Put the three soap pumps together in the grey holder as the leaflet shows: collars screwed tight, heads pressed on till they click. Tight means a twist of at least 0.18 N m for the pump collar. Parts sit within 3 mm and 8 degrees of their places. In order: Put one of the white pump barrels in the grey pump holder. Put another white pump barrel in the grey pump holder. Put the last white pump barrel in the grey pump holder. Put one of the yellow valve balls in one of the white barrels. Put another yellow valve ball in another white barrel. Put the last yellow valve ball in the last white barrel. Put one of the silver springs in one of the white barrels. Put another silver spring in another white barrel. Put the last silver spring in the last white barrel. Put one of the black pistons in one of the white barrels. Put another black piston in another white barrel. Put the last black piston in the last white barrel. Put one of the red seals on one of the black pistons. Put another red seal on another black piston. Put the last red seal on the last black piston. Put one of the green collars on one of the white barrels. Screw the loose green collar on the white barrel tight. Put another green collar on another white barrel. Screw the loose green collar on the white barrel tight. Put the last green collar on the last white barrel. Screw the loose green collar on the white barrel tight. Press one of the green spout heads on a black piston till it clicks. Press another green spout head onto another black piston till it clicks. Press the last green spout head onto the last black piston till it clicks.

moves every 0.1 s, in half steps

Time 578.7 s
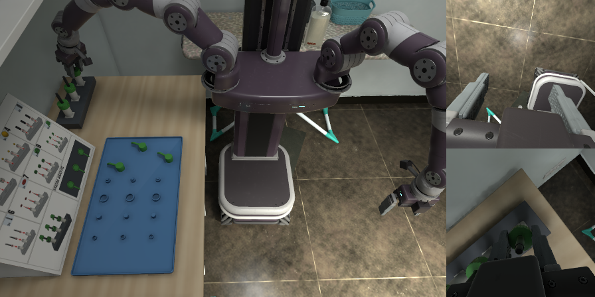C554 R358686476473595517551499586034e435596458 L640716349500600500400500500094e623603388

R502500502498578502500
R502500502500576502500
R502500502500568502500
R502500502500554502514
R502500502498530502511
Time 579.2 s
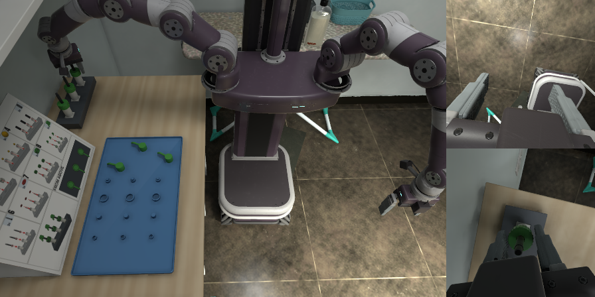C554 R359686476487595530590499543042e430603453 L640716349500600500400500500094e623603388

R500500502498510502500
R502498502
R504498502500496502500
R504500502500474500500
R502500502500448500500
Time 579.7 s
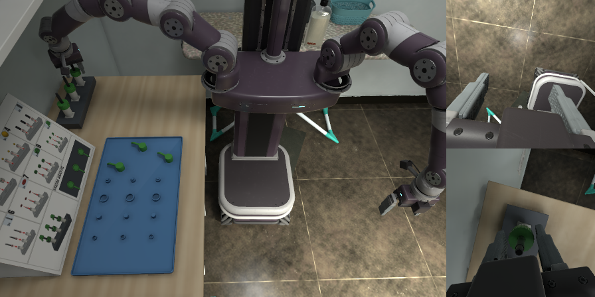C554 R358686476485595529588500547045e431602454 L640716349500600500400500500094e623603388

R502498502500426500500
R504498502500412500500
R502498500498406500500
R502500500498406500500
R502500502500406500500
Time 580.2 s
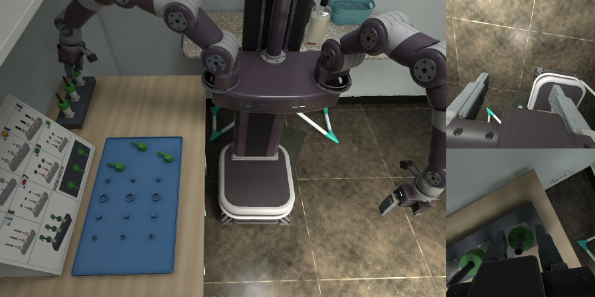C554 R358686475468595506518500598045e436596460 L640716349500600500400500500094e623603388

R502500502500406500500
R502500500498406500500
R502500500498408500500
R504500502500418500500
R504500502500434502483
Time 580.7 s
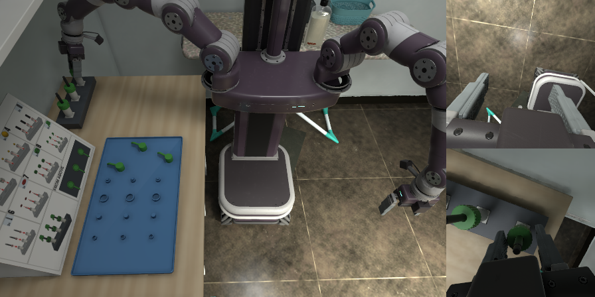C554 R358686475474595481440500580045e434601468 L640716349500600500400500500094e623603388

R504500500498464502500
hold
R502498502500498500500
R502498502500504500500
R502500502500522500493
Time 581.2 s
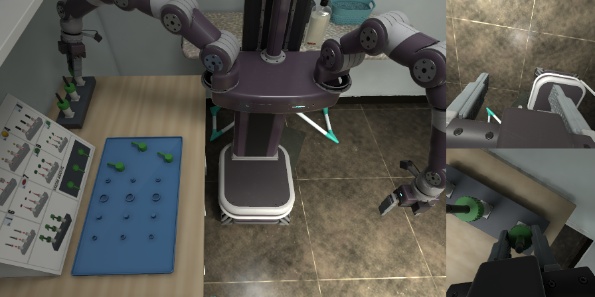C554 R358686475475595479435500576034e434603469 L640716349500600500400500500094e623604388

R502500502500544500504
R502500502500562500500
R502500502500572500500
R502500502500578500500
R502500502498580500500
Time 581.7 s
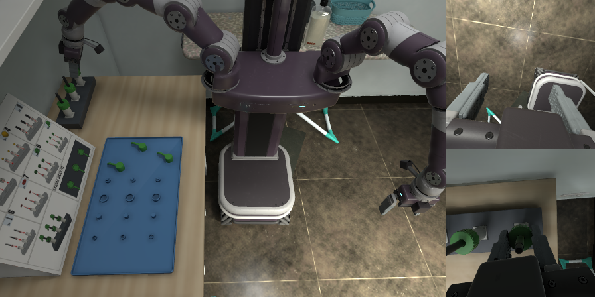C554 R358686475468595498494499600034e436597464 L640716349500600500400500500094e623603388

R502500502498578500500
R502500502498578500500
R504500502500580500500
R504500502500580500500
R502500502498578500500
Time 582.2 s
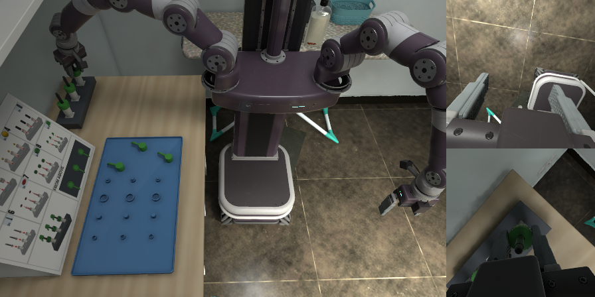C554 R358686476475595521564499577034e435597457 L640716349500600500400500500094e623603388

R502500502498576502500
R502500502500568502500
R502500502500554502514
R502498502500530502511
R502500502500510502500
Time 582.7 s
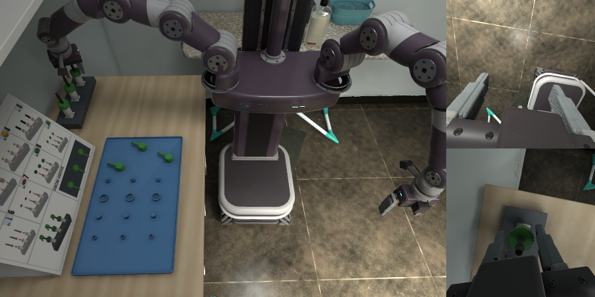C554 R358686476487594530592500539045e430603453 L640716349500600500400500500094e623603388

hold
R504498502498496500500
R504498502498474500500
R502500502500448500500
R502500502500426500500
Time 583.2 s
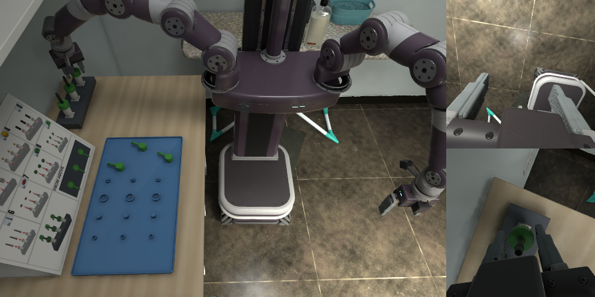C554 R358687476480595525578500563045e432601454 L640716349500600500400500500094e623603388

R502500500500412500500
R502498500498406500500
R504498502498406500500
R502498502500406500500
R502500500500406500500
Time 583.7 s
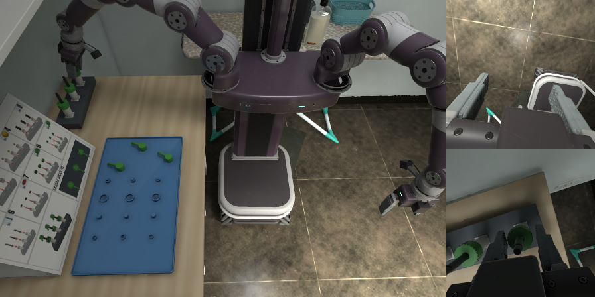C554 R358686475468595501500500600045e436596461 L640716349500600500400500500094e623603388

R502500500498406500500
R504500500498408500500
R504500502500418500500
R502500502500436502483
R502500500498464502500
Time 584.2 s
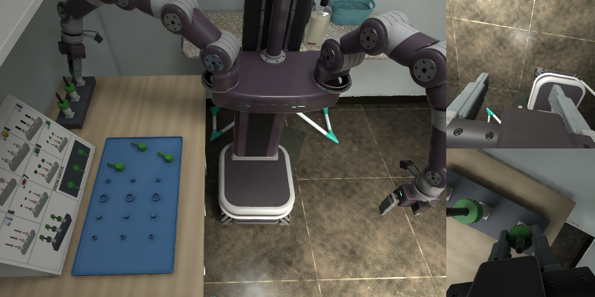C554 R358686475475595479436500577034e434603469 L640716349500600500400500500094e623603388

R504500502500488500500
R502500502
R502500502500500500493
hold
hold
R502500502500522500500
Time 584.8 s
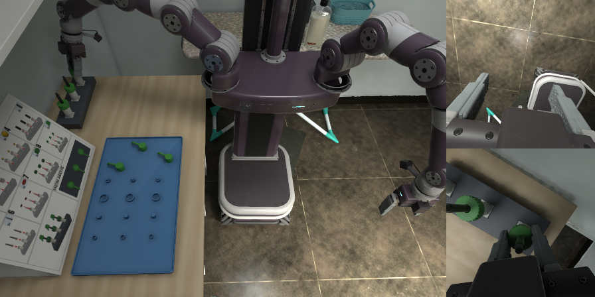C554 R358686475476595478434500575034e433604469 L640716349500600500400500500094e623603388

R502500502500546500500
R502500502500564500500
R502500502500574500500
R502500502500576500500
R502500502498578500500
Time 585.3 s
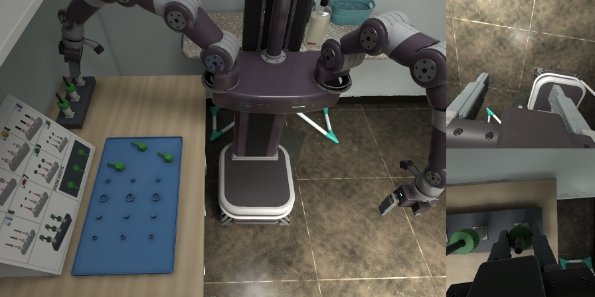C554 R358686475468595498493500600034e436597463 L640716349500600500400500500094e623603388

R502500502498580500500
R502500502500580500500
R502500502500578502500
R502500502498578502500
R502500502498580502500
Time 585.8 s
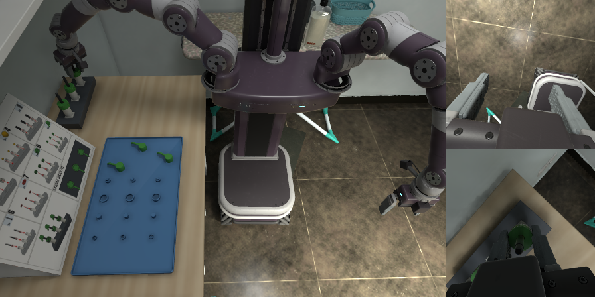C554 R358687476475595521563499577034e434597457 L640716349500600500400500500094e623603388

R502500502498578502500
R502500502500568502500
R502500502500554502515
R502500502498530502511
hold
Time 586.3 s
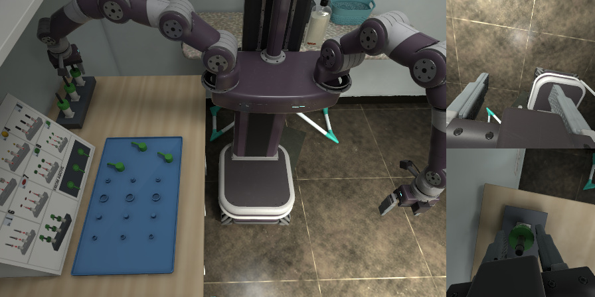C554 R358687476487595530592500539045e430603453 L640716349500600500400500500094e623603388

hold
R502498502500496500500
R502498502500474500500
R502500502500448500500
R504500502500426500500
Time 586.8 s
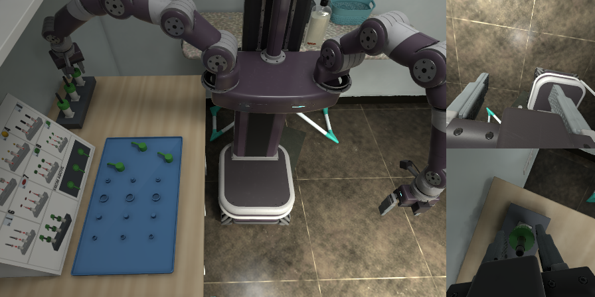C554 R358687476482595527582500557045e432601454 L640716349500600500400500500094e623603388

R504500502498412500500
R502498500498408500500
R502498502500406500500
R502500502500406500500
R502500500498406500500
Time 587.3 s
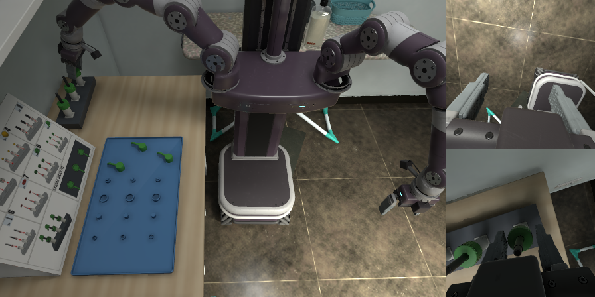C554 R358687475468595501501500600045e436596461 L640716349500600500400500500094e623603388

R502500500498406500500
R502500502500408500500
R504500502500418502500
R504500500498436502483
R504500500498464500500
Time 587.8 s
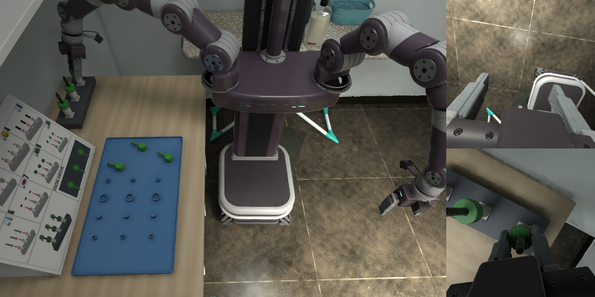C554 R358687475476595478434500575033e434603469 L640716349500600500400500500094e623603388

R502500502500488500500
hold
R502500502500504500494
R502500502500522500500
R502500502500544500500
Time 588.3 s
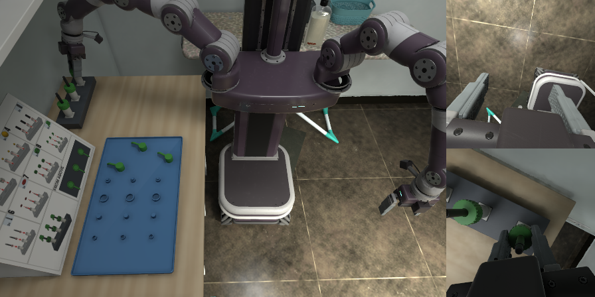C554 R358687475474595481441500581034e434603469 L640716349500600500400500500094e623603388

R502500502500562500500
R502500502500572500500
R502500504500578500500
R502500504498578500500
R502500502498578500500
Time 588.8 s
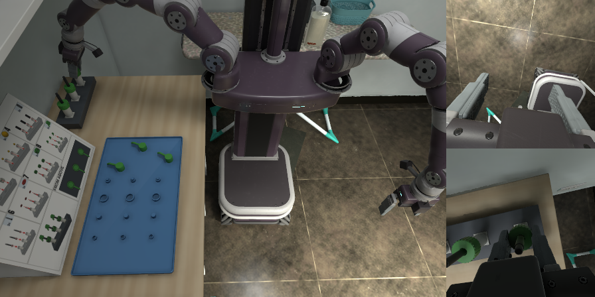C554 R358687475468595503508500600034e436597462 L640716349500600500400500500094e623603388

R502500502500580500500
R502500502500580500500
R502500502498580502500
R502500502498580502500
R502500502500576502500
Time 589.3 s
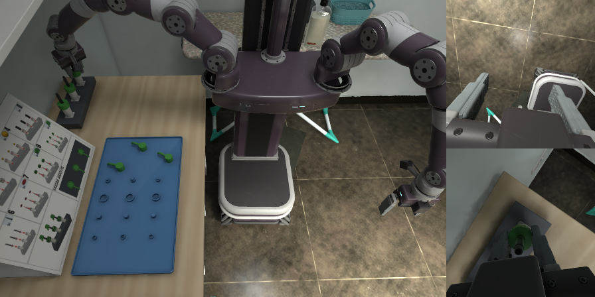C554 R358687476479595524574499567034e433599456 L640716349500600500400500500094e623603388

R502500502500568502500
R502500502498554502514
R502498502498530502512
R504500502500510502500
hold
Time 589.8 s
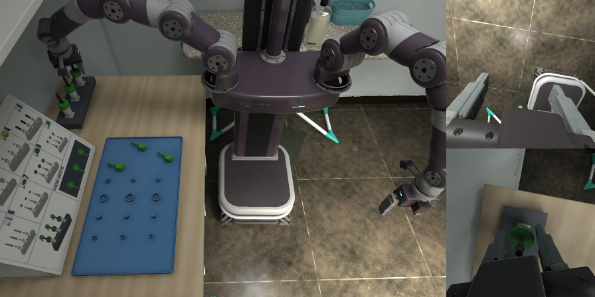C554 R358687476487594530592500539046e430603453 L640716349500600500400500500094e623603388

R502498502500496500500
R502500502498474500500
R502500500498448500500
R504500502500426500500
R504498502500412500500
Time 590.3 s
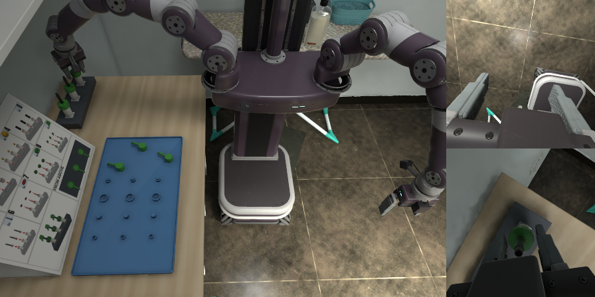C554 R358687476476595522566500575046e433599455 L640716349500600500400500500094e623603388

R502498500498406500500
R502500502498406500500
R502500502500406500500
R502500500500406500500
R502500500498406500500
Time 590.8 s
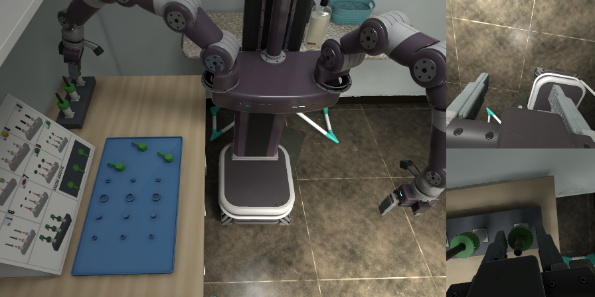C554 R358687475468595495483500599046e436597463 L640716349500600500400500500094e623603388

R502500500498408500500
R504500502500418502500
R504500502500436502482
R504500500498464500500
R502500502500488500500
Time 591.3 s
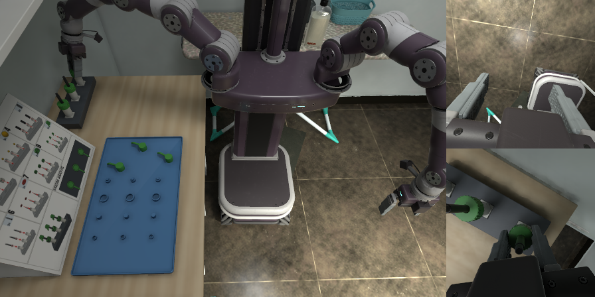C554 R358687475476595478432500574034e433604469 L640716349500600500400500500094e623603388

R502500502
R502500502500504500493
R502500502498522500500
R502500502500542500504
R502500502500560500500
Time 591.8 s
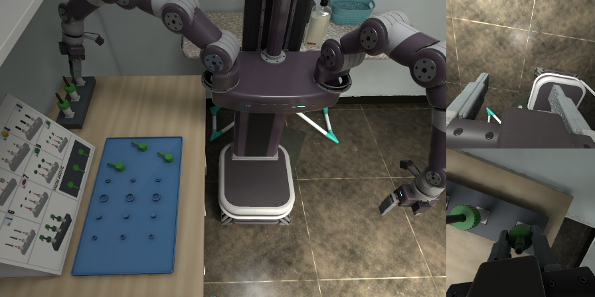C554 R358687475472595484450500587034e434601468 L640716349500600500400500500094e623603388

R502500502500572500500
R502500502500576500500
R502500502500576500500
R502498504498576500500
R502498502498576502500
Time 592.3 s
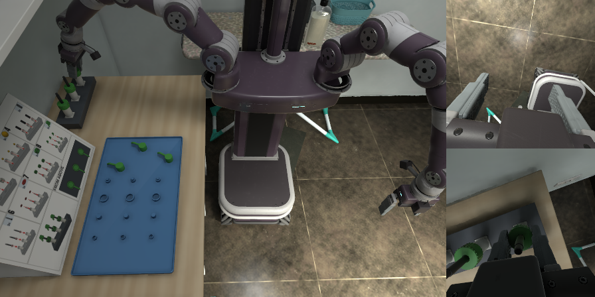C554 R358687475468595505513500599034e436596461 L640716349500600500400500500094e623603388

R502498502500576502500
R502498502500576500500
R502500502498568500500
R502500504498552502500
R502500504498532502500
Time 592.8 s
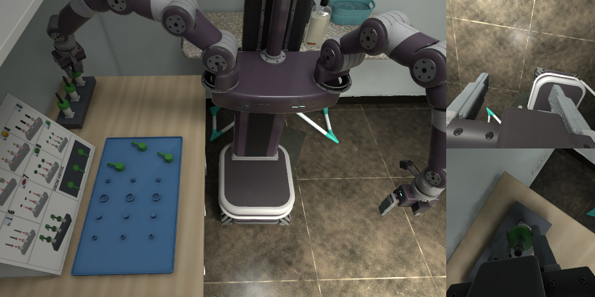C554 R358687476476595523569500572034e434598455 L640716349500600500400500500094e623603388

hold
hold
hold
hold
R502500500500502500515
R502500500500502500514
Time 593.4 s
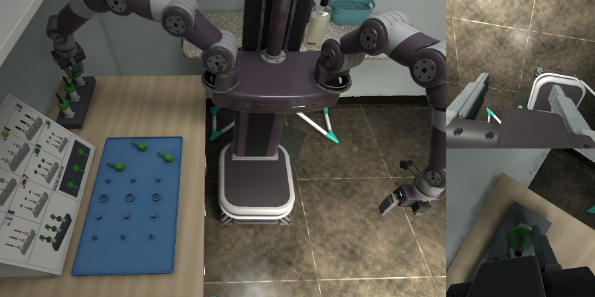C554 R358687476477594524572500569036e433599455 L640716349500600500400500500094e623603388

hold
hold
R504498504
hold
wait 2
R502492500
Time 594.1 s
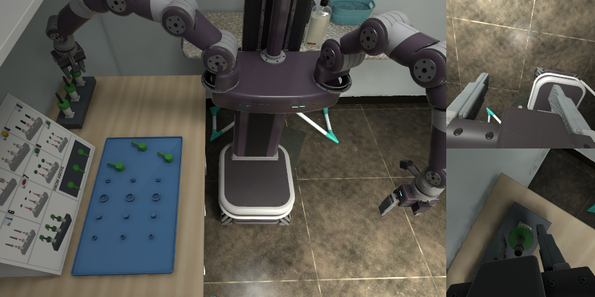C554 R358687476478594524573500568048e433599455 L640716349500600500400500500094e623603388

R508486498
R530492480498498498500
R555502457494496496503
R581508437492492492500
R599512428488488488496
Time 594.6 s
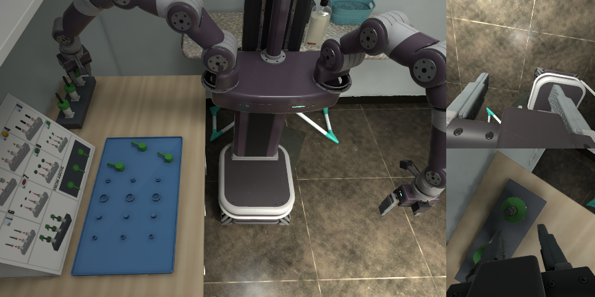C554 R369686467479596520570500571051e439591451 L640716349500600500400500500094e623603388

R607512422486486486500
R609514420486486482497
R609514418484484480500
R607514416484484480500
R605512414484482480500e517482466 Le494502498
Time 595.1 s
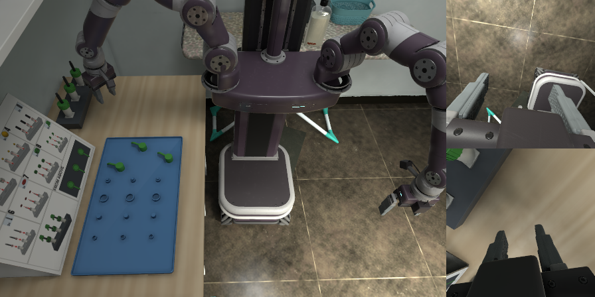C554 R397690444492599506560500580044e451581444 L640716349500600500400500500094e622603388

R605510412484482478500
R603510410484482476500 L502500500
R601510410486482476500
R601510410486484478500
R601510410486484478500
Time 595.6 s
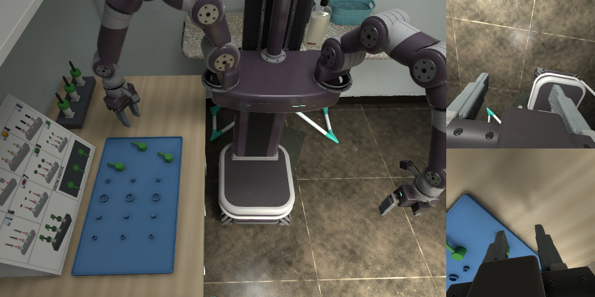C554 R425693418511599495546499589044e457578434 L640716349500600500400500500094e622604388

R601510412488484478500
R601510414490486480500
R597510420490488482500
R589508427490490484500
R569504445492494488500
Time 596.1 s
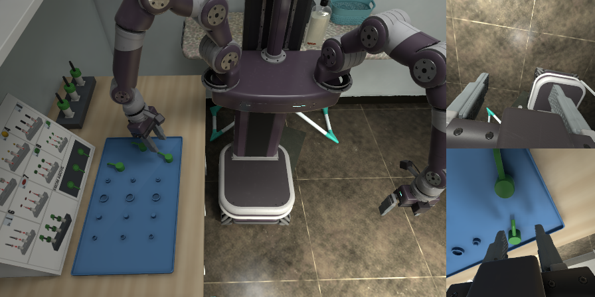C554 R450696395528595490534499594044e462579421 L640716349500600500400500500094e622603388

R547502463496496492500
R524500482
hold
R502498500
R502498500498500498500
